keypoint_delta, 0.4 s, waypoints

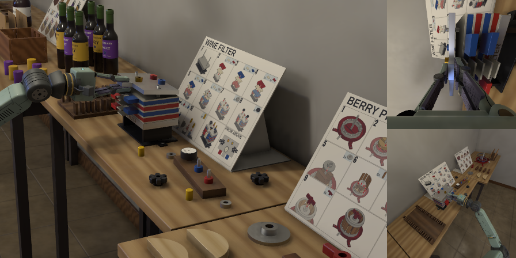R -188 492 1708, 88 8 47, -7 100 -4, 12. Base. Camera 655, 1 34 94, 100 -3 0

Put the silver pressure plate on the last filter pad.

R500502501499510499501487500 B500500500
